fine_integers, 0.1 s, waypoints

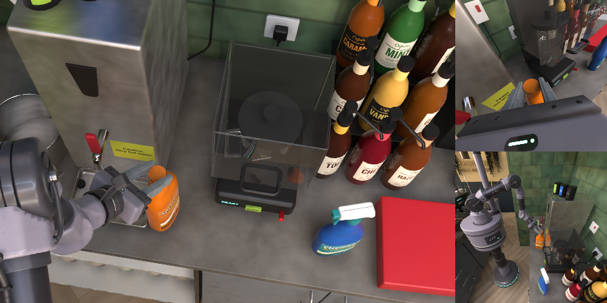R 390 392 249, 79 20 -58, 25 -97 0, 38. Camera 207 -32 1303, 29 33 -90, 81 -59 4
38952,39167,24915,-26711,-3387,-13878,3845

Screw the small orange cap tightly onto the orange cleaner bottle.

38931,39154,25118,-26705,-3348,-13836,2846
